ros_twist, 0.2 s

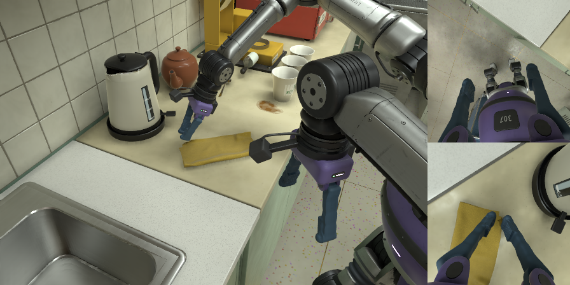R 526 -502 54, 43 -2 -90, -5 -100 0, 13. L 443 -40 224, 0 0 -100, 0 -100 0, 100. Camera 687 244 623, -25 -74 -62, -95 31 0

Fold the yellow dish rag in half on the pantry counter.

right_twist: {linear: {x: 0.005, y: -0.009, z: -0.053}, angular: {x: 0.15, y: 0.22, z: 0.04}}
right_gripper: {position: 0.028}
left_twist: {linear: {x: 0.000, y: 0.000, z: 0.000}, angular: {x: 0.00, y: 0.00, z: 0.00}}
left_gripper: {position: 0.100}
